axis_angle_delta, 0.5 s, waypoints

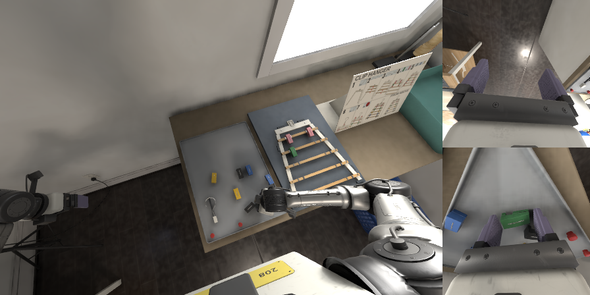R 190 -205 27, 0 0 -100, -83 56 0, 60. L 386 472 211, 0 0 -100, 0 -100 0, 94. Base. Head -18 69. Camera 213 -17 799, 35 -11 -93, -31 -95 0

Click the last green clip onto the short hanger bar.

right position: 0.0 0.0 -0.8; rotation: 0.13 0.01 -0.99 0.2; gripper: 4.7
left position: 0.0 0.0 0.0
base: 0.0 0.0 0.0
